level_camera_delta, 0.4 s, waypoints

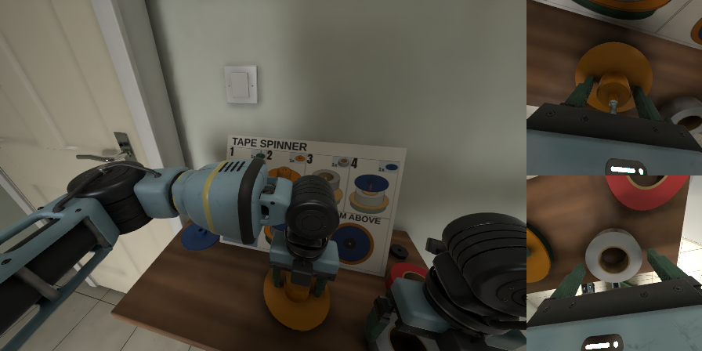R 236 366 109, 0 100 0, 97 0 -23, 110. L 69 373 201, 0 100 1, 97 0 -23, 71. Base. Head 13 30. Camera 416, 0 50 87, 100 0 0

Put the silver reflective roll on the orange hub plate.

R502529501500500500480 L500495500500500500500 B500500500
